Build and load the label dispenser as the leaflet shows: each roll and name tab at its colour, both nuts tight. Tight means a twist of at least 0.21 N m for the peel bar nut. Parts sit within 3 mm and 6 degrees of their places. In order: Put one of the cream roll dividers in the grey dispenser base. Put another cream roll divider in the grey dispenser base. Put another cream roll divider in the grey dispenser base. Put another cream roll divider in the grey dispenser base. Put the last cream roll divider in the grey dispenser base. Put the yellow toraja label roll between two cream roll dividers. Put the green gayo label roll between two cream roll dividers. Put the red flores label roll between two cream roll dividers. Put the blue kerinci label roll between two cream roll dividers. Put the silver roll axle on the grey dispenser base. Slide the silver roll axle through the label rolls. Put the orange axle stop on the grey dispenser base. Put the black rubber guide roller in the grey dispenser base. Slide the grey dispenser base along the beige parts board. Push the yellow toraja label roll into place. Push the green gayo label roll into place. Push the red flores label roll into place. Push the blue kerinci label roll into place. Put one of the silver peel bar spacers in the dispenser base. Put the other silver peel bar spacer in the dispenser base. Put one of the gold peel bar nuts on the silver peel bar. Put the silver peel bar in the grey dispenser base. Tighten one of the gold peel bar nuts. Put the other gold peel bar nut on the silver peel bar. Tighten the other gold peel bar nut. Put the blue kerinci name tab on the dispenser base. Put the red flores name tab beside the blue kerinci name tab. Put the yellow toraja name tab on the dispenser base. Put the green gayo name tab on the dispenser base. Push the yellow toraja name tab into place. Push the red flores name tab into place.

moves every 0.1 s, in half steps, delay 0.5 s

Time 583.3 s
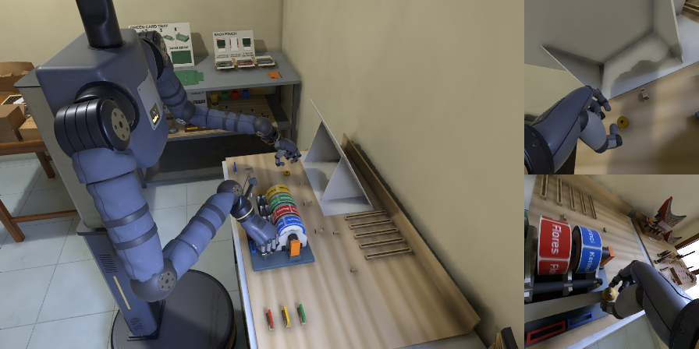C538 R501704418500600500588500453018t517523625i515568626m506544574r490541565l479539559e440656358 L525706527500600500408499462016t517475606i517432607m506456574r490459566l479461559e425652541

Rt508513499i494488497
Rt510513499i492487497
Rt511507500i495492498
Rt511506499i495493497
Rt512507499i494493497
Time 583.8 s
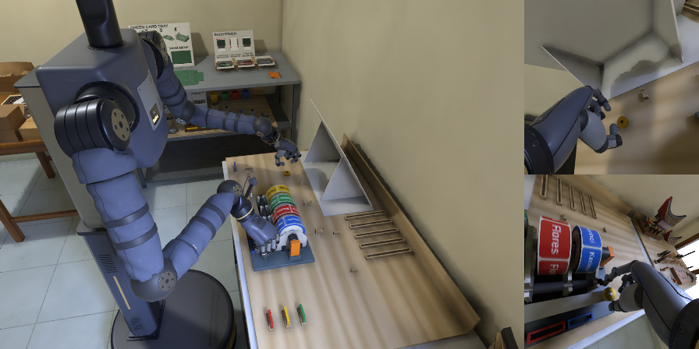C538 R501704418500600500588500453009t498530625i533562626m506544574r490541565l479539559e440656358 L525706527500600500408499462016t517475606i517432607m506456574r490459566l479461559e425652541

Rt513507498i493493496
Rt513509497i493493496
Rt512510497i493493497
Rt511511497i493492497
Rt511512497
